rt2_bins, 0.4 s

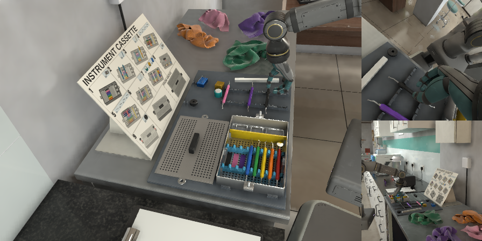R 422 5 62, 44 7 -90, -88 -15 -44, 14, tips 13 26 105, 17 53 106, 3 52 105. Base. Camera 189 779 642, 47 -57 -67, -82 -56 -11

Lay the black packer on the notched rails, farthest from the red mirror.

0 129 123 119 128 127 146 212 128 128 128 128 128 128 128 128 128 128 128 128
